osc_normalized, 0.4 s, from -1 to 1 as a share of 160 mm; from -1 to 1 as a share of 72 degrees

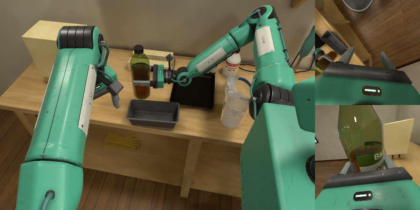R 558 -512 238, 98 17 0, 17 -98 0, 80. L 544 -137 430, 0 1 -100, 66 75 0, 82. Camera 313 222 893, 14 -66 -74, -98 -20 -1

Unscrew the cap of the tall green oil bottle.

[-0.079, 0.530, -0.010, 0.002, 0.003, 0.106, -0.28, -0.099, -0.158, -0.006, -0.001, -0.001, -0.118, -0.35]
